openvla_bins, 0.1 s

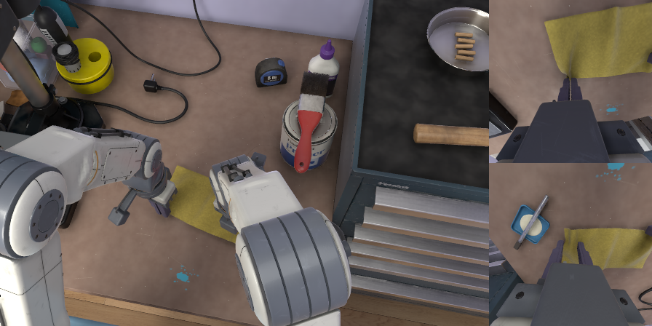R -5 127 936, 4 41 91, -87 -44 23, 28. L -164 95 965, 2 44 90, 89 40 -22, 3. Camera 924, -1 -45 -89

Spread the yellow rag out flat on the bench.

128 128 128 128 128 128 88 128 126 126 128 128 128 11
